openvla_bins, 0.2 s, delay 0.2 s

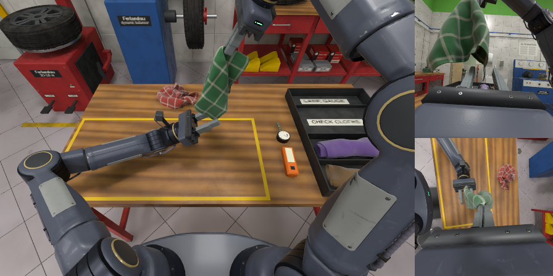R 54 -218 468, -37 40 84, 0 -90 44, 2. L 22 -65 593, 88 -34 -34, 7 79 -61, 40. Base. Head 0 52. Camera 617, 0 -61 -79

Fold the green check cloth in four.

128 128 128 128 128 128 7 128 128 128 128 128 128 81 128 128 128 128 128
